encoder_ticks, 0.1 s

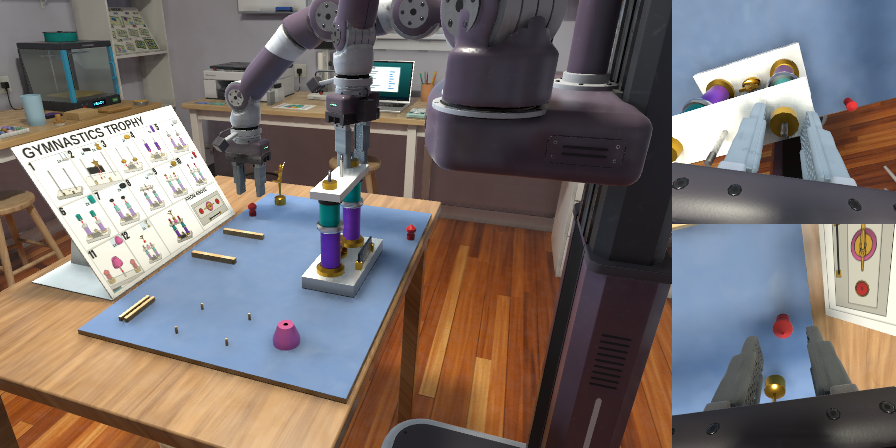R joints 0 92 -12 53 0 46 91, 602 -187 76, 0 0 -100, 100 -1 0, 42. L joints -46 29 27 103 0 21 -162, 308 -69 212, 0 0 -100, -46 -89 0, 35. Torso joints 803. Base. Camera 40 790 471, 30 -86 -40, -94 -33 0
2045,3097,1914,2655,2048,2575,3081,42,1523,2374,2356,3223,2051,2287,210,35,803,0,0,2048

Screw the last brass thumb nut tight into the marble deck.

2045,3097,1914,2655,2048,2575,3081,42,1519,2371,2358,3224,2037,2286,466,35,803,0,0,2048
